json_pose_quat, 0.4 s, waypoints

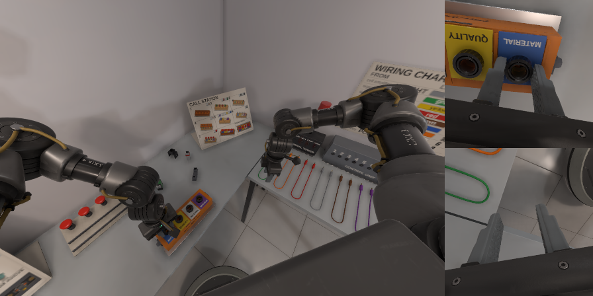R 451 -338 871, 1 0 -100, -94 34 0, 40. L 366 124 826, 0 0 -100, -45 89 -1, 31. Base. Camera 128 -24 1454, 67 -20 -71, -29 -96 0
{"right": {"position": [0.451, -0.338, 0.871], "rotation": [0.003, -0.575, 0.818, 0.000], "gripper": 0.040}, "left": {"position": [0.366, 0.124, 0.826], "rotation": [0.001, -0.231, 0.973, -0.003], "gripper": 0.031}, "base": [0.000, 0.000, 0.000]}

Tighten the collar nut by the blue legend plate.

{"right": {"position": [0.451, -0.338, 0.872]}, "left": {"position": [0.366, 0.125, 0.826], "rotation": [0.002, -0.226, 0.974, -0.002], "gripper": 0.041}}
